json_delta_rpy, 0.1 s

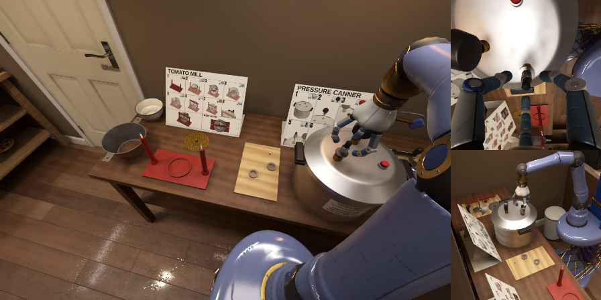R 456 -114 316, 4 3 -100, -77 63 -1, 53, tips 0 -35 147, 30 17 146, -30 17 147. Base. Camera 14 168 734, 62 14 -78, 22 -98 0

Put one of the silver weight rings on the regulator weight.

{"arm": {"position": {"x": -0.4, "y": 1.3, "z": 6.7}}}
